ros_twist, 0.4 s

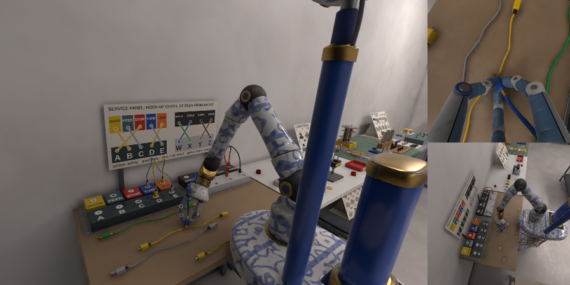R 393 190 27, -16 53 -83, 97 -7 -23, 12, tips 0 -12 146, 14 8 146, -13 7 146. Base. Camera -284 596 611, 76 -58 -30, -59 -81 6

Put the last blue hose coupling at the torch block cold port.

twist: {linear: {x: 0.024, y: -0.037, z: 0.077}, angular: {x: -0.01, y: -0.17, z: 0.11}}
gripper: {position: 0.000}
thumb: {thumb_x: 0.000, thumb_y: 0.001, thumb_z: 0.001}
index: {index_x: -0.003, index_y: 0.000, index_z: -0.002}
middle: {middle_x: 0.004, middle_y: 0.000, middle_z: -0.002}
cmd_vel: {linear: {x: 0.000, y: 0.000}, angular: {z: 0.000}}
